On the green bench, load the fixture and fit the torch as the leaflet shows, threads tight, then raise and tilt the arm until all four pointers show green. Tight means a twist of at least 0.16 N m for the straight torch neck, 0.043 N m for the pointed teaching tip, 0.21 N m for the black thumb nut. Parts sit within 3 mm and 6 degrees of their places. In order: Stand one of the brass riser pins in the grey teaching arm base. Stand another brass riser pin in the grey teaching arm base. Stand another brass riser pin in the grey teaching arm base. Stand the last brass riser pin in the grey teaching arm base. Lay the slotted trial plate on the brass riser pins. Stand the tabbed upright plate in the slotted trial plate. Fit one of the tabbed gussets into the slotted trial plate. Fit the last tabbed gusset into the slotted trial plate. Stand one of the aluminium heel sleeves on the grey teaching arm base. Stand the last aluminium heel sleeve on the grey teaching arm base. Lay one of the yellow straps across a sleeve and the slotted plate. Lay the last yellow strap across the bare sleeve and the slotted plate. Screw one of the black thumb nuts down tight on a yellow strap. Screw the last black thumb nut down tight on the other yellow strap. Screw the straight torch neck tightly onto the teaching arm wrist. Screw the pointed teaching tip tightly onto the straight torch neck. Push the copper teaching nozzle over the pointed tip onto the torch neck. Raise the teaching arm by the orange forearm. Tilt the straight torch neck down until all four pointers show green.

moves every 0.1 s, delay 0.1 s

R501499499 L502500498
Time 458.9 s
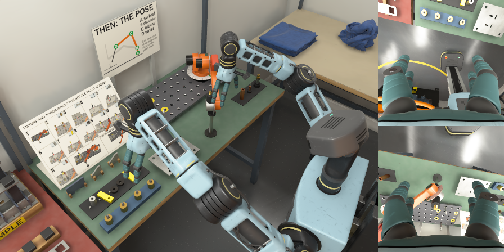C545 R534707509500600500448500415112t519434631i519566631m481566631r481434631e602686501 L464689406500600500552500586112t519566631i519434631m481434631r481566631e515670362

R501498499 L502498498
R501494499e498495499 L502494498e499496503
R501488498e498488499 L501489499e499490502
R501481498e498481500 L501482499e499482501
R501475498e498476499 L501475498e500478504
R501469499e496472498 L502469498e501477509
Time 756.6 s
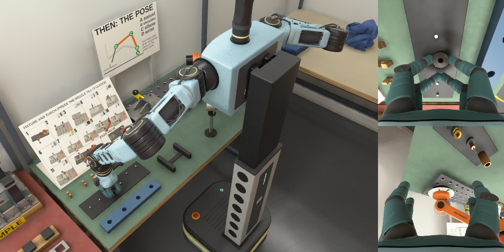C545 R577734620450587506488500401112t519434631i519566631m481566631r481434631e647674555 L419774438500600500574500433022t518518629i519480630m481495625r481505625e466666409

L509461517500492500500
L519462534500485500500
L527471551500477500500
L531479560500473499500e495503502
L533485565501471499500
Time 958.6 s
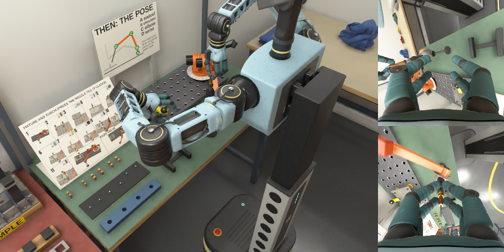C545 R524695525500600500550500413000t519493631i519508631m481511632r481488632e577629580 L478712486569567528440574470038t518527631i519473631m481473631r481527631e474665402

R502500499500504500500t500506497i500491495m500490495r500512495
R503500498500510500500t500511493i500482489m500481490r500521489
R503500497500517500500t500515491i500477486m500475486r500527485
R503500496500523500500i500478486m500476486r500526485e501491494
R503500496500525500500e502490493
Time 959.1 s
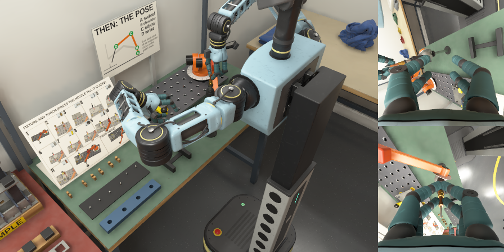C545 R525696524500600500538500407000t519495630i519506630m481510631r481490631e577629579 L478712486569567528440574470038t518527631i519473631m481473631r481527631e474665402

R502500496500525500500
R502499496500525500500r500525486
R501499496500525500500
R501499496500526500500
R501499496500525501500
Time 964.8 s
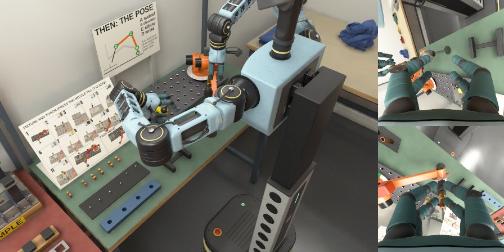C545 R525695522500600499493499400012t519485630i519514631m481513630r481486630e578624575 L478712486569567528440574470038t518527631i519473631m481473631r481527631e474665402

R500500509501444501500
R500500506500459501500m500501500
R501500503
hold
hold
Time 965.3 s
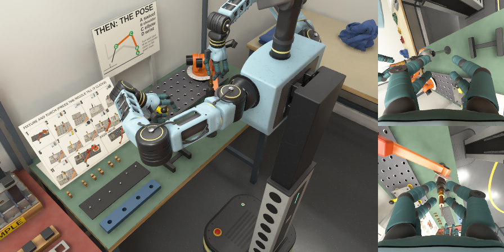C545 R524695525500600499551500414018t519483631i519517631m481517631r481483631e577629580 L478712486569567528440574470038t518527631i519473631m481473631r481527631e474665402

hold
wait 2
R503500501t500504500i500496500m500495500r500505500
R504500500
R503500500501501500500t500504500i500496500r500505500
Rt500504500i500496500m500495500r500505500
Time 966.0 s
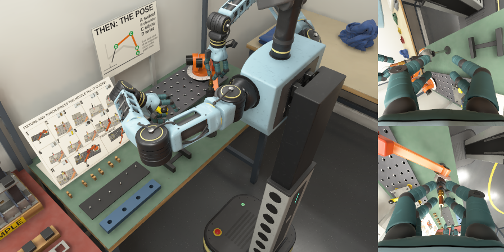C545 R525696525500600499551500414013t519485631i519515631m481515631r481486631e578629580 L478712486569567528440574470038t518527631i519473631m481473631r481527631e474665402

R502499500t500504500i500496500m500495500r500505500
R502499500500501500500t500504500i500496500m500495500r500502500
R502499499500502500500t500504501i500496501m500501500r500500499
R502500499500504500500t500504500i500496500m500501499r500500499
R503500498500510500500t500505500i500495500m500501499
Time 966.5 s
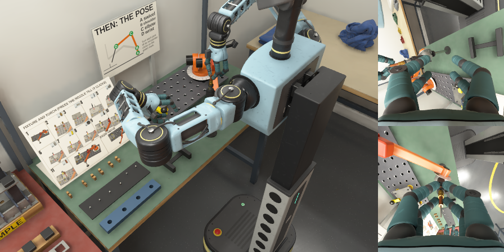C545 R525695525500600500549500413003t519491631i519510631m481511632r481488632e577629580 L478712486569567528440574470038t518527631i519473631m481473631r481527631e474665402

R503500498500517500500t500502499i500497499m500495499r500504499
R503500497500522500500t500506497i500490495m500487495r500512495
R503500496500525500500t500511493i500482489m500479490r500520490
R503500496500525500500t500515491i500477485m500474485r500525486
R502500496500526501500t500514492i500478487m500475486
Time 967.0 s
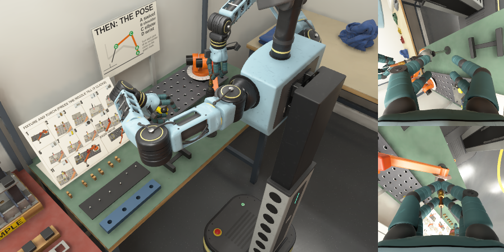C545 R525696524500600500527500404000t519495630i519506630m481509631r481490630e578627578 L478712486569567528440574470038t518527631i519473631m481473631r481527631e474665402

R501499496500525501500r500523487
R501499496499525501500m500481489r500518490
R501499496499525500500
R501500496500524500500r500519489
R500500497500517500500i500478487
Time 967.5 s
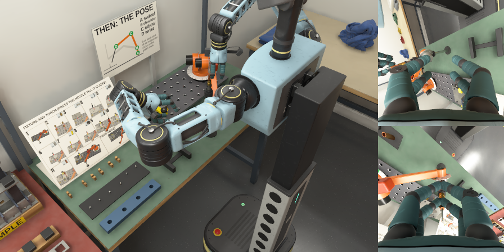C545 R526696522500600500490500400000t519495629i519505630m481505629r481494629e578624576 L478712486569567528440574470038t518527631i519473631m481473631r481527631e474665402

hold
hold
hold
hold
R501500501500499500500t500511494i500481489m500483490r500517490
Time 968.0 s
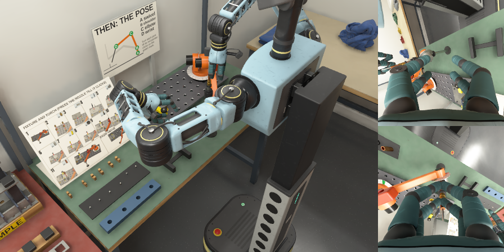C545 R525696521500600500475500403000t519495629i519505630m481505629r481494629e578622574 L478712486569567528440574470038t518527631i519473631m481473631r481527631e474665402

R501499501500498500500t500502498i500493495m500494496r500506496
R501499502500495500500t500492501i500506500m500507501r500493501
R501499502500490500500t500488501i500512501m500512502r500489502
R501500505500474500500i500511502
R501499507500458500500t500494501m500510502
R501499509500445500500m500505501
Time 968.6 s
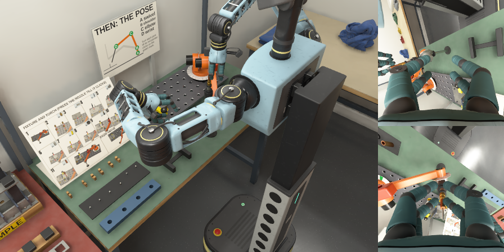C545 R525695522500600500487500401012t519485630i519514630m481513630r481486630e578624575 L478712486569567528440574470038t518527631i519473631m481473631r481527631e474665402

R501500509500444500500m500502500
R501500507500459500500e499510507
R501500503m500499500e499504503
hold
hold
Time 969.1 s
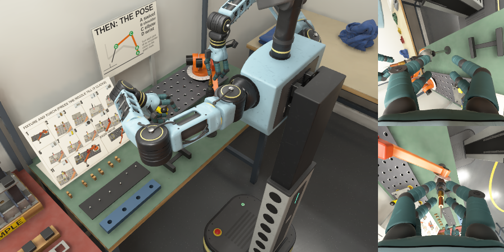C545 R525695525500600500550500413017t519483631i519517631m481518631r481484631e577629580 L478712486569567528440574470038t518527631i519473631m481473631r481527631e474665402

hold
hold
hold
R501500500t500505500i500495500m500495500r500504500
hold
R500500499500501501500t500505500i500495500m500495500r500505500
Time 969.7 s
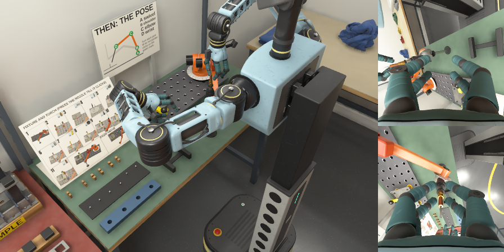C545 R525695525500600500551500414014t519485631i519515631m481515631r481485631e577629580 L478712486569567528440574470038t518527631i519473631m481473631r481527631e474665402

R501499500t500505500i500495500m500495500r500505500
Rt500505500i500495500m500495500r500504500
R502499500500501500500t500505500i500495500m500497500r500499500
R502500500500502500500t500505500i500495500m500500499r500499500
R502500499500504500500t500501499i500498499m500496498r500504499
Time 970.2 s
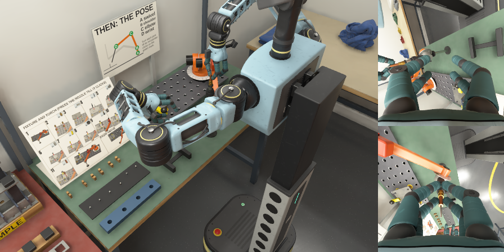C545 R524695525500600500550500413000t519493631i519508631m481511632r481487631e577629580 L478712486569567528440574470038t518527631i519473631m481473631r481527631e474665402

R502500499500510500500t500505497i500491495m500488495r500513495
R503500498500517500500t500511494i500482490m500479490r500521490
R503500497500522500500t500515492i500477486m500473486r500526486
R503500496500525500500
R502500496500526500500
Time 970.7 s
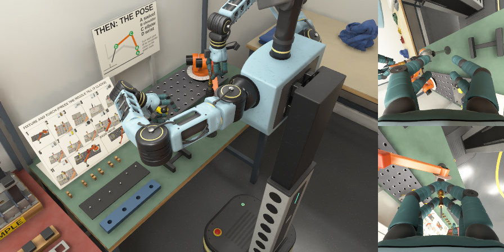C545 R525696524500600500531500405000t519495630i519505630m481507630r481492630e577628579 L478712486569567528440574470038t518527631i519473631m481473631r481527631e474665402

R502499496500526500500i500478487
R501499496500525501500
R501499496500525501500
R501500496500525500500
R501500496500524500500t500514492
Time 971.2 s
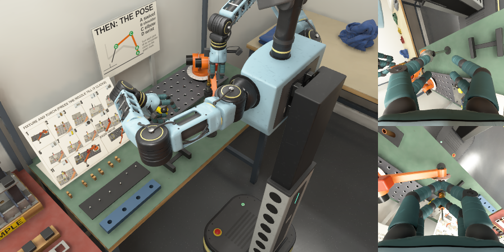C545 R525695522500600500494500400000t519495630i519505630m481504630r481494629e578624576 L478712486569567528440574470038t518527631i519473631m481473631r481527631e474665402

R500500497500517500500m500479487
hold
Rt500514493
hold
hold
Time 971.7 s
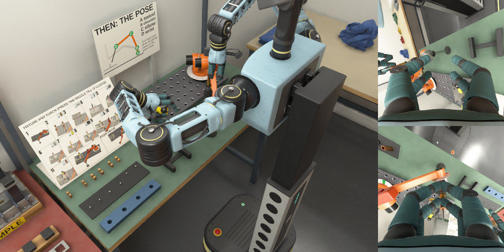C545 R525696521500600500475500403000t519495630i519505630m481504630r481494629e577622574 L478712486569567528440574470038t518527631i519473631m481473631r481527631e474665402

R501500501500499500500t500512494i500481489m500482489r500518490
R501500501500497500500t500503498i500492496m500493496r500507496
R501500502500495500500t500492500i500507500m500507500r500494500
R502500502500490500500t500488501i500512501m500512501r500489501
R502499504500475500500
R501499507500458500500m500511502r500493502
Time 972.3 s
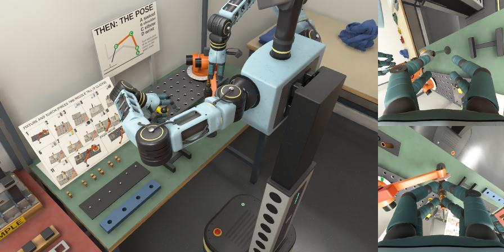C545 R525696522500600500482500402009t519487630i519512630m481511630r481488630e577623575 L478712486569567528440574470038t518527631i519473631m481473631r481527631e474665402

R500499509500445500500m500505501
R500500509500444500500m500502500
R501500507500459500500
R501500503
hold
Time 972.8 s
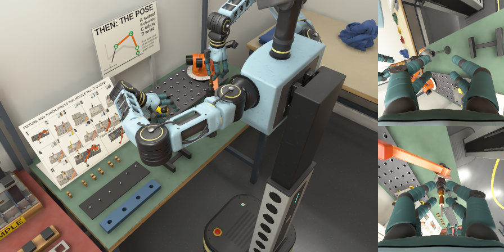C545 R524695525500600500548500412018t519483631i519517631m481518631r481483631e577629580 L478712486569567528440574470038t518527631i519473631m481473631r481527631e474665402

hold
hold
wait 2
Rt500504500i500496500m500496500r500506499
R502499500
Rt500504500i500496500m500496500r500506500
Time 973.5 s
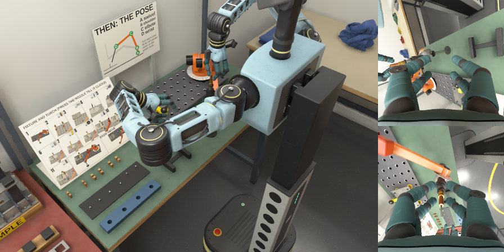C545 R524696525500600500551500414017t519483631i519517631m481517631r481484631e577630580 L478712486569567528440574470038t518527631i519473631m481473631r481527631e474665402

R502499499t500504500i500496500m500496500r500505500
R502500499500501500500t500504500i500496500m500496500r500504500
Rt500504500i500496500m500496500r500499500
R502500500500502500500t500504500i500496500m500501500
R503500499500504501500t500504500i500496500m500501500
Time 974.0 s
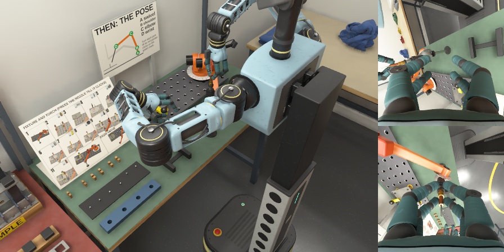C545 R524695525500600500550500413005t519490631i519511631m481512631r481488632e577630580 L478712486569567528440574470038t518527631i519473631m481473631r481527631e474665402

R503500499500510501500t500504500i500496500
R503500498500517500500t500504500i500495500
R503500497500523500500t500503499i500494498m500493498r500508498
R503500496500525500500t500509496i500486493m500484494r500517493e501490493
R503499496500525500500t500515491i500477486m500475487r500525487
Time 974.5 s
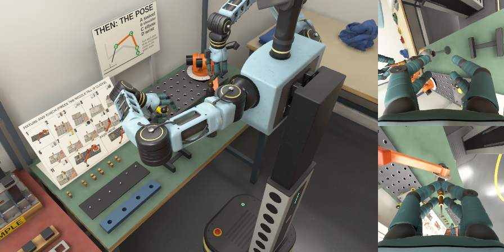C545 R525696524500600500534500406000t519494631i519507632m481512631r481488631e577628579 L478712486569567528440574470038t518527631i519473631m481473631r481527631e474665402

R502499496499525500500t500516491i500476485m500474486r500526486
R502499496499525500500
R501499496500525501500
R501499496500525500500
R501499496500524500500
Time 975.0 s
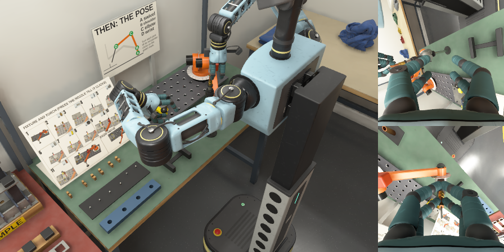C545 R525696523500600500498500400000t519496630i519506631m481509630r481492630e578624576 L478712486569567528440574470038t518527631i519473631m481473631r481527631e474665402

R501499497500517500500
R501499499500509501500r500518489
hold
Rm500480488
hold
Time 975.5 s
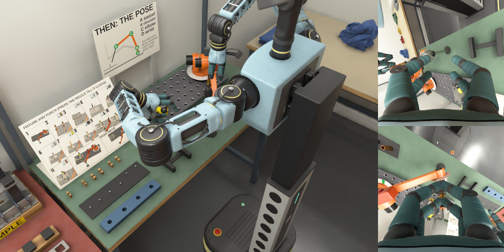C545 R525696521500600500476500403000t519496630i519506631m481506629r481496629e578622574 L478712486569567528440574470038t518527631i519473631m481473631r481527631e474665402

hold
R501500501500499500500t500512493i500479488m500482490r500517490
R501500501500498500500t500503497i500491494m500493496r500505496
R501500501500496500500t500492500i500506499m500506500r500492501
R501499502500491500500t500488501i500511501m500511502r500488502
R501499504500475500500m500510502r500489502
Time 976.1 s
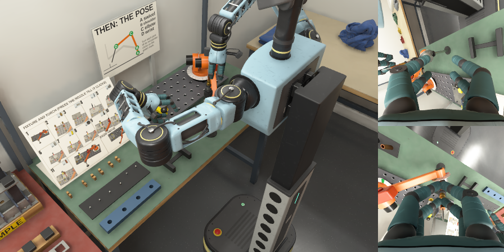C545 R525696522500600500478500403000t519493630i519506630m481507629r481494629e578622575 L478712486569567528440574470038t518527631i519473631m481473631r481527631e474665402

R501499507500458500500m500509502
R501499509500446500500m500504501
R501500509500444500500i500502500m500501500
R500500506500460500500
R501500503500478500500
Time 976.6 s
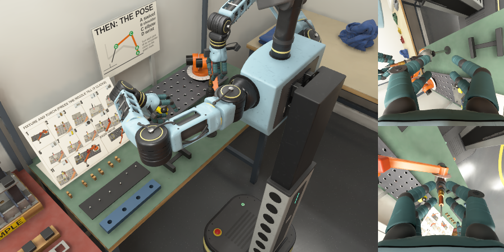C545 R525695524500600500534500406017t519483631i519516631m481517631r481483631e577628579 L478712486569567528440574470038t518527631i519473631m481473631r481527631e474665402

hold
hold
hold
hold
Rt500504500i500495500m500495500r500504500
R502500500500501500500
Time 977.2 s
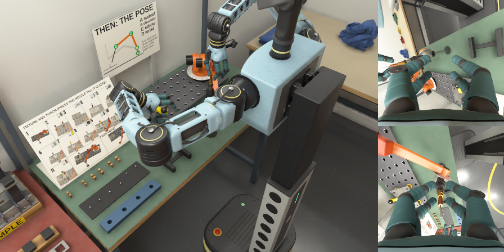C545 R525695525500600500551500414018t519483631i519517631m481517631r481483631e577630580 L478712486569567528440574470038t518527631i519473631m481473631r481527631e474665402

Rt500504500i500495500m500495500r500504500
Rt500505500i500495500m500495500r500504500
R502499500500501500500i500495500m500495500r500504500
R502499500500502501500t500505500i500495500m500495500r500499500
Rt500505500i500495500m500500499r500499500
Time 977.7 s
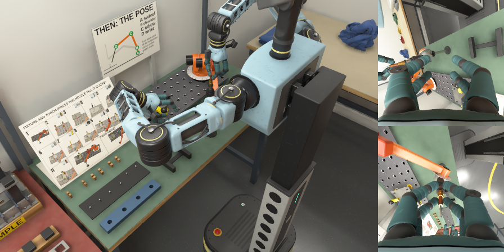C545 R525695525500600500550500414005t519489631i519510631m481511631r481487631e577630580 L478712486569567528440574470038t518527631i519473631m481473631r481527631e474665402

R502500500500504500500t500505500i500495500m500500499
R502500499500510500500t500501500i500498499m500496499r500503499
R502500498500518500500t500505497i500490495m500487496r500512496
R503500497500523500500t500510494i500482489m500479490r500520491
R503500496500525500500t500515491i500476485m500473485r500525487
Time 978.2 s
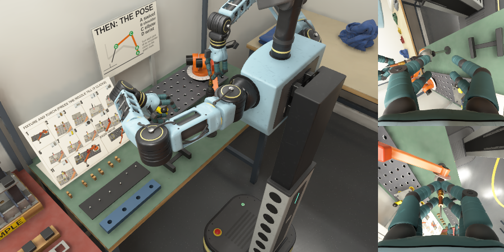C545 R525695525500600500541500409000t519493631i519506631m481510631r481488631e577629580 L478712486569567528440574470038t518527631i519473631m481473631r481527631e474665402

R502500496500525500500t500514492
R502500496500525500500
R501500496500525500500t500514493m500480488
R501499496500525500500
R501499496500525500500e501489491
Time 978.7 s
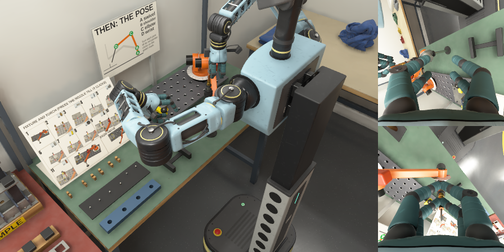C545 R525696523500600500505500400000t519495630i519505630m481504629r481494629e577626577 L478712486569567528440574470038t518527631i519473631m481473631r481527631e474665402

R501500497500524500500
R501500498500517500500
Rm500479487
hold
hold
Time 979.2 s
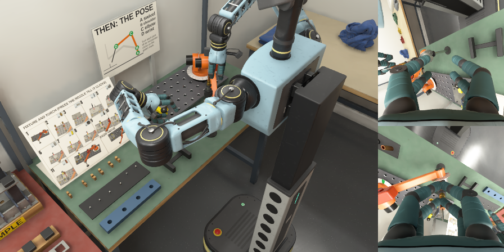C545 R525696521500600500476500403000t519495630i519505630m481504630r481494629e578622574 L478712486569567528440574470038t518527631i519473631m481473631r481527631e474665402

hold
R501500501500499501500
R501500501500498501500t500508495i500485491m500487492r500513493
R501500502500495501500t500497499i500500498m500501498r500500499
R501499502500490500500t500489501i500511501m500512501r500491502
R501499505500475500500i500512502m500512502r500490502
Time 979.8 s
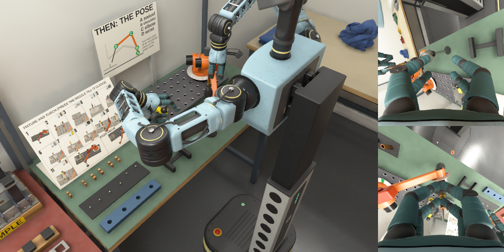C545 R525696522500600500478500402000t519492629i519505629m481505629r481493629e578622574 L478712486569567528440574470038t518527631i519473631m481473631r481527631e474665402

R501499507500458500500t500492502m500512502
R500499508500446500500i500506501
R500500509500444500500m500503500
R500500506500459500500
hold
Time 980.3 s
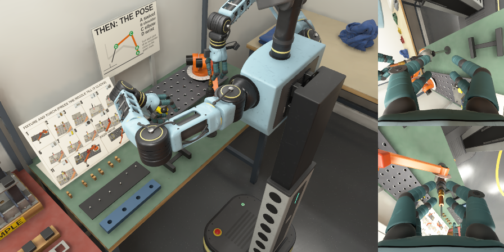C545 R525695525500600499540499409017t519483631i519517631m481518631r481484631e577628579 L478712486569567528440574470038t518527631i519473631m481473631r481527631e474665402

hold
hold
R502499500
hold
hold
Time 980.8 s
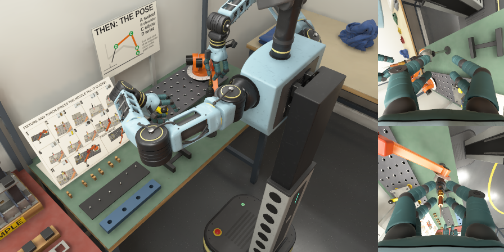C545 R524695525500600500551500414018t519483631i519517631m481517631r481484631e577630580 L478712486569567528440574470038t518527631i519473631m481473631r481527631e474665402

R501500500t500506500i500494500m500496500r500505500
hold
Rt500506500m500496500r500505500
R501500500500501501500t500506500i500494500m500496500r500505500
Rt500506500i500494500m500496500r500503500
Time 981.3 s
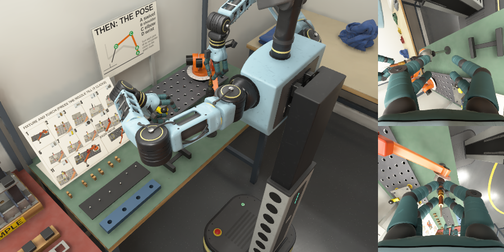C545 R524695525500600500551500414006t519489631i519512631m481514631r481488631e577630580 L478712486569567528440574470038t518527631i519473631m481473631r481527631e474665402

R502499500500502500500t500506500i500494500m500496501r500500499
R502499499500502500500t500501499i500498499m500499500r500502499
R502500499500504500500t500504497i500493496m500493497r500509496
R502500498500510500500t500509494i500485491m500485492r500518492
R503500498500517500500t500515491i500477486m500477487r500526486
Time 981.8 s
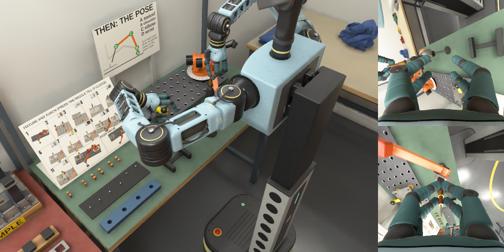C545 R524695525500600500547500412000t519494630i519507631m481511631r481489631e577629580 L478712486569567528440574470038t518527631i519473631m481473631r481527631e474665402

R503500496500522500500t500515492m500477487r500525486
R503500496500525500500i500478487m500477487
R503499496500525500500
R502499496500525500500
R502499496500525500500
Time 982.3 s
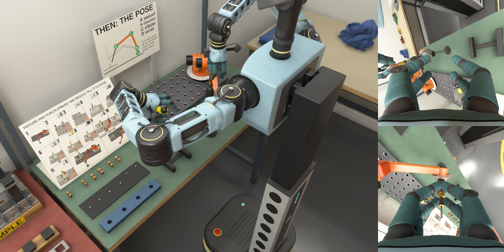C545 R525696524500600500516500401000t519496629i519506630m481510630r481491630e577627578 L478712486569567528440574470038t518527631i519473631m481473631r481527631e474665402

R501499496500525501500
R501499496500526501500
R501499496500524500500m500478488
R501499497500517500500r500521488
hold
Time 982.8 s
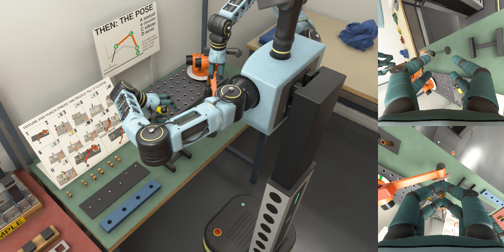C545 R525696522500600500480500402000t519496629i519506630m481507629r481497628e577623575 L478712486569567528440574470038t518527631i519473631m481473631r481527631e474665402

hold
Rt500500502i500498501m500500502r500498503
hold
Rt500501501i500498501m500499502r500500503
R501500500m500496500r500501501
Rt500507497i500489495m500491496r500508496
Rt500513493i500480489m500482490r500517490
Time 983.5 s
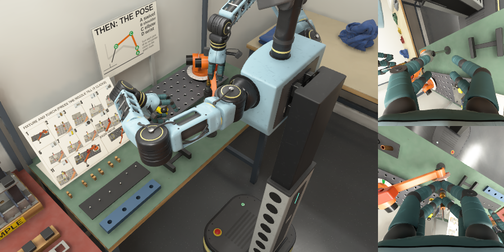C545 R525695521500600500475500403000t519494632i519507632m481508632r481494632e577623574 L478712486569567528440574470038t518527631i519473631m481473631r481527631e474665402

Rt500517491i500474485m500476486r500523486
Rt500515492i500477487m500478488r500520488
R502500501500499500500t500505496i500489493m500490494r500508494
R502500501500497500500t500493500i500504499m500504499r500493500
R502500502500495500500t500488500i500511500m500510500r500487501
R502499503500485500500t500489501
R502499506500468500500m500508501
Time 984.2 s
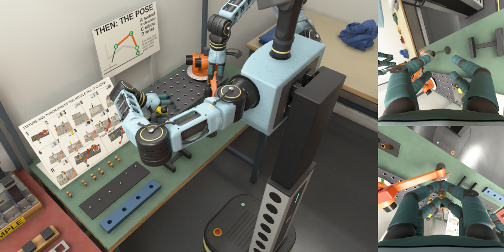C545 R525696522500600500478500402002t519490630i519508631m481510630r481492630e577623575 L478712486569567528440574470038t518527631i519473631m481473631r481527631e474665402

R501499508500452500500i500504500
R500500509500443500500
R499500508500450500500
R500500505500468500500
hold
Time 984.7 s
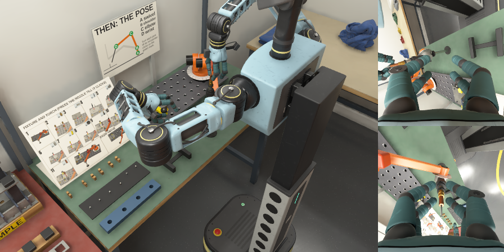C545 R524695525500600500539500408017t519483631i519517631m481517631r481483631e577629579 L478712486569567528440574470038t518527631i519473631m481473631r481527631e474665402

hold
R502499499500499501500
hold
hold
hold
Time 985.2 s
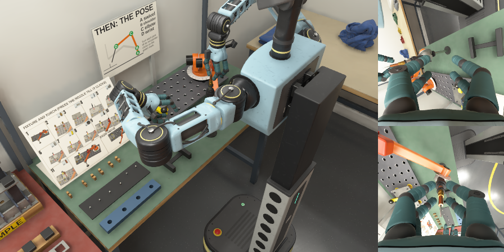C545 R524695525500600500551500414018t519483631i519517631m481517631r481483631e577630580 L478712486569567528440574470038t518527631i519473631m481473631r481527631e474665402

Rt500505500i500495500m500495500r500505500
R502500500500501500500
Rt500505500i500495500m500495500r500505500
Rt500505500i500495500m500495500r500506500
R502499500500501500500t500505500i500495500m500495500r500506500
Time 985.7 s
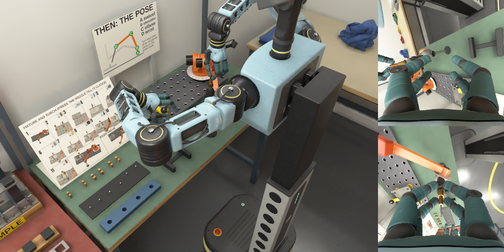C545 R524695525500600500550500414008t519488631i519512631m481513631r481487631e577630580 L478712486569567528440574470038t518527631i519473631m481473631r481527631e474665402

Rt500505500i500495500m500495500r500501500
R502500499500502500500t500505500i500495500m500500499r500500499
R502500499500504500500t500502499i500498499m500496498r500505498
R503500498500510500500t500506496i500491495m500488494r500514494e501494496
R503500497500517500500t500511493i500482490m500479490r500523489
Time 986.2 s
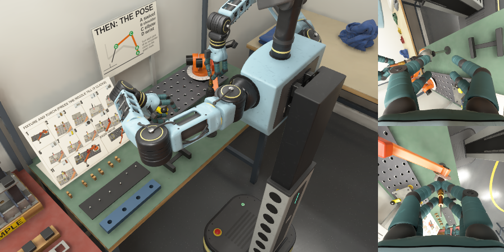C545 R524695525500600500547500412000t519493631i519507631m481511631r481488632e577630580 L478712486569567528440574470038t518527631i519473631m481473631r481527631e474665402

R503500496500522500500t500515492i500477486m500473486r500528485
R503500496500525500500m500474486
R503500496500525500500r500527485
R503500496500526500500t500513493
R502500496500525500500
